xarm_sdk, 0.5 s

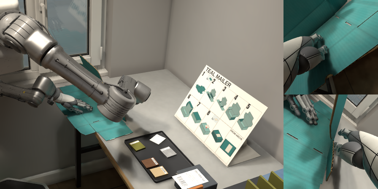R 550 -186 775, 1 9 -100, 16 98 9, 45, tips 29 100 106, 29 155 105, 5 166 110, -19 157 105. L 365 -10 722, 6 -1 -100, -99 15 -6, 40, tips 30 -104 101, 29 -155 104, 7 -166 110, -19 -157 105. Base. Camera -362 -1423 1775, 55 67 -50, 80 -60 8
right.set_servo_cartesian([550.4, -186.2, 774.8, 174.7, -0.1, 170.5])
right.set_gripper_position(365)
right.move_thumb(29.1, 99.6, 106.1)
right.move_index(29.0, 154.8, 104.6)
right.move_middle(4.7, 165.7, 109.7)
right.move_ring(-19.0, 156.5, 105.2)
left.set_servo_cartesian([364.6, -9.9, 722.0, -176.4, -0.1, -98.6])
left.set_gripper_position(327)
left.move_thumb(30.4, -104.2, 100.8)
left.move_index(28.8, -154.6, 104.4)
left.move_middle(6.6, -166.0, 109.8)
left.move_ring(-19.2, -157.1, 104.8)
base.move(0.0, 0.0, 0.0)

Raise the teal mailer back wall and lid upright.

right.set_servo_cartesian([582.2, -191.5, 763.5, 174.9, 0.1, 170.5])
right.set_gripper_position(341)
right.move_thumb(30.2, 102.6, 104.0)
right.move_index(28.8, 155.1, 104.0)
right.move_middle(4.8, 165.0, 110.4)
right.move_ring(-19.1, 156.0, 105.8)
left.set_servo_cartesian([361.1, -10.4, 712.5, -180.0, 0.1, -99.7])
left.set_gripper_position(305)
left.move_thumb(28.6, -99.2, 106.4)
left.move_index(28.7, -154.7, 104.3)
left.move_middle(11.5, -150.7, 124.0)
left.move_ring(-19.2, -156.1, 104.8)
base.move(0.0, -0.2, 0.0)
